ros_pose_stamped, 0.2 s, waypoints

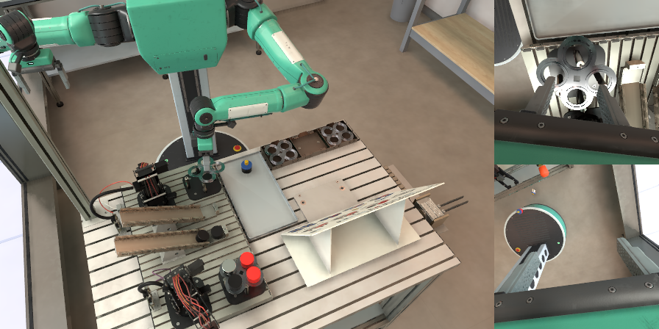R 295 -449 1169, -1 -1 -100, 0 -100 1, 110. L 514 4 937, 12 -7 -99, 99 -8 13, 60. Base. Camera 1331 -14 1926, -61 12 -78, 21 98 -1
right_pose: {position: {x: 0.2946, y: -0.4493, z: 1.1685}, orientation: {x: 1.000, y: 0.000, z: -0.006, w: 0.004}}
right_gripper: {position: 0.1100}
left_pose: {position: {x: 0.5135, y: 0.0040, z: 0.9369}, orientation: {x: 0.734, y: 0.676, z: 0.021, w: 0.067}}
left_gripper: {position: 0.0599}
base: {forward: 0.0000, left: 0.0000, turn_left: 0.000}

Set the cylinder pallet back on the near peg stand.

right_pose: {position: {x: 0.2945, y: -0.4491, z: 1.1686}, orientation: {x: 1.000, y: 0.000, z: -0.006, w: 0.004}}
left_pose: {position: {x: 0.5144, y: 0.0030, z: 0.9340}, orientation: {x: 0.727, y: 0.682, z: 0.026, w: 0.070}}
left_gripper: {position: 0.0569}
base: {forward: -0.0001, left: -0.0001, turn_left: 0.000}
